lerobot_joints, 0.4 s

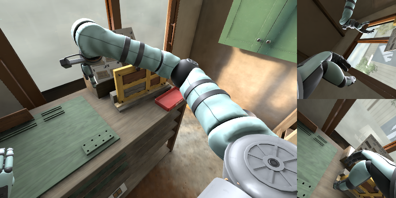R joints 82 46 -48 94 94 -113 94, 570 -122 1179, -1 1 -100, 100 0 -1, 57, tips 13 5 105, 20 74 106, 5 74 105. L joints 79 54 -125 121 -17 -138 154, 462 167 1087, 100 0 0, 0 44 -90, 23, tips 12 -21 104, 20 -57 105, 5 -57 105. Torso joints 318. Base. Head -35 38. Camera 100 -50 1459, 61 -46 -65, -57 -82 4
{"right_j1.pos": 81.8, "right_j2.pos": 46.1, "right_j3.pos": -48.4, "right_j4.pos": 94.1, "right_j5.pos": 94.4, "right_j6.pos": -112.7, "right_j7.pos": 94.2, "right_grip.pos": 71, "right_thumb_x.pos": 12.7, "right_thumb_y.pos": 4.7, "right_thumb_z.pos": 104.7, "right_index_x.pos": 19.7, "right_index_y.pos": 74.2, "right_index_z.pos": 105.6, "right_middle_x.pos": 5.3, "right_middle_y.pos": 74.2, "right_middle_z.pos": 105.3, "left_j1.pos": 78.6, "left_j2.pos": 54.3, "left_j3.pos": -124.7, "left_j4.pos": 121.4, "left_j5.pos": -16.9, "left_j6.pos": -137.7, "left_j7.pos": 153.7, "left_grip.pos": 29, "left_thumb_x.pos": 12.4, "left_thumb_y.pos": -21.3, "left_thumb_z.pos": 104.3, "left_index_x.pos": 19.7, "left_index_y.pos": -57.3, "left_index_z.pos": 105.4, "left_middle_x.pos": 5.2, "left_middle_y.pos": -57.4, "left_middle_z.pos": 105.1, "t1.pos": 317.8, "forward.pos": 0.0, "left.pos": 0.0, "turn_left.pos": 0.0, "pan.pos": -35.1, "tilt.pos": 37.6}

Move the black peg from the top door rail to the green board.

{"right_j1.pos": 81.8, "right_j2.pos": 50.5, "right_j3.pos": -48.1, "right_j4.pos": 102.1, "right_j5.pos": 97.7, "right_j6.pos": -115.0, "right_j7.pos": 99.5, "right_grip.pos": 71, "right_thumb_x.pos": 12.7, "right_thumb_y.pos": 4.6, "right_thumb_z.pos": 104.6, "right_index_x.pos": 19.7, "right_index_y.pos": 74.6, "right_index_z.pos": 105.6, "right_middle_x.pos": 5.8, "right_middle_y.pos": 74.3, "right_middle_z.pos": 105.3, "left_j1.pos": 77.9, "left_j2.pos": 54.9, "left_j3.pos": -124.7, "left_j4.pos": 126.4, "left_j5.pos": -17.6, "left_j6.pos": -141.7, "left_j7.pos": 150.8, "left_grip.pos": 29, "left_thumb_x.pos": 12.3, "left_thumb_y.pos": -21.0, "left_thumb_z.pos": 104.6, "left_index_x.pos": 19.7, "left_index_y.pos": -57.0, "left_index_z.pos": 105.5, "left_middle_x.pos": 5.2, "left_middle_y.pos": -57.3, "left_middle_z.pos": 104.9, "t1.pos": 317.8, "forward.pos": 33.0, "left.pos": -90.9, "turn_left.pos": 0.9, "pan.pos": -35.1, "tilt.pos": 37.6}
